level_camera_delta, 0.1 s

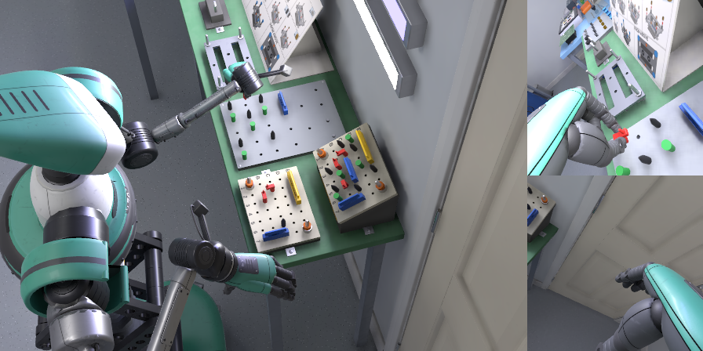R -69 1312 603, 0 100 0, 99 0 14, 96, tips 15 -12 123, 21 106 124, 4 106 125, -13 107 122, -28 104 102. L -117 1567 1293, -3 100 6, 25 6 -97, 0, tips 15 -38 124, 16 -58 125, 6 -44 66, -10 -41 58, -21 -40 53. Base. Camera 1652, -4 84 55, 100 4 0

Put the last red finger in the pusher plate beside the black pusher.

R500500500t500500500 L509492450498521505500t502490497i502509496m500500498r500500499l500499499 B500500500
